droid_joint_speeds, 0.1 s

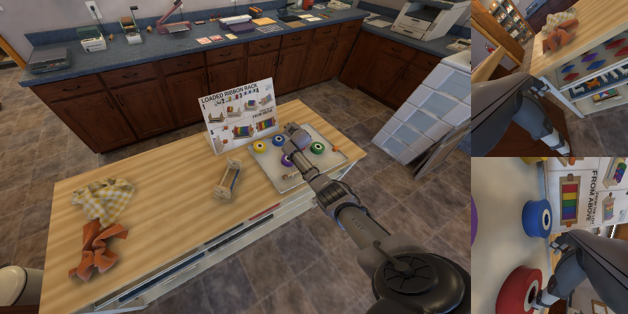R joints 25 38 45 -5 -30 -13, 516 -773 38, -7 -74 -67, 100 -8 -2, 92, tips 12 -8 124, 25 99 125, 5 99 125, -15 99 122, -38 95 107. L joints -35 50 127 19 -50 37, 353 398 24, 0 0 -100, -100 0 0, 96, tips 15 12 123, 26 -105 124, 5 -106 125, -16 -106 122, -40 -102 103. Torso joints 400. Base. Head -42 52. Camera 216 -51 746, 46 -41 -79, -67 -74 0

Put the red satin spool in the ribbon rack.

[-0.07, 0.09, 0.28, 0.15, -0.22, -0.07, 0.23, 0.000, 0.000, 0.000, 0.000, 0.000, 0.000, 0.000, 0.000, 0.000, 0.000, 0.000, 0.000, 0.000, 0.000, 0.000, 0.05, -0.07, 0.00, 0.02, -0.05, -0.07, 0.00, 0.000, 0.000, 0.000, 0.000, 0.000, 0.000, 0.000, 0.000, 0.000, 0.000, 0.000, 0.000, 0.000, 0.000, 0.000, 0.000, 0.000, 0.000, 0.00, 0.00, 0.00]
